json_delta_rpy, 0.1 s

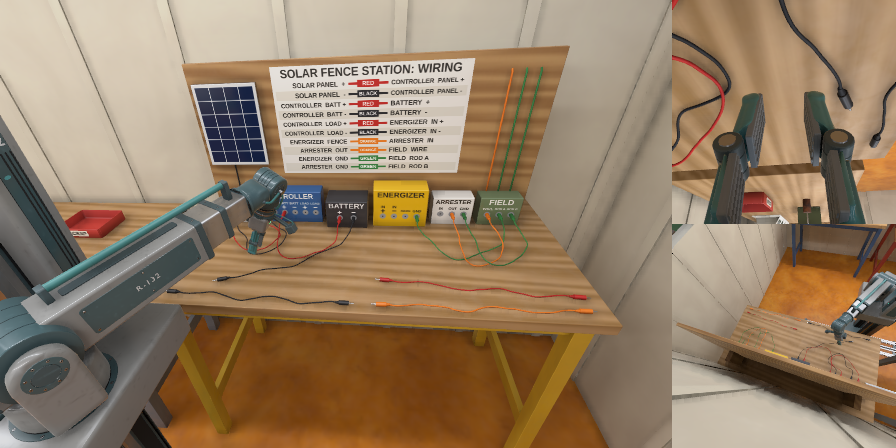R 229 495 92, -37 4 -93, -11 -99 0, 28. Base. Camera 596 -264 673, -13 83 -54, 99 12 -5

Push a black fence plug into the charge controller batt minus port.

{"arm": {"position": {"x": -14.9, "y": -10.3, "z": -2.7}, "rotation": {"roll": 0.3, "pitch": -0.3, "yaw": 4.1}}}
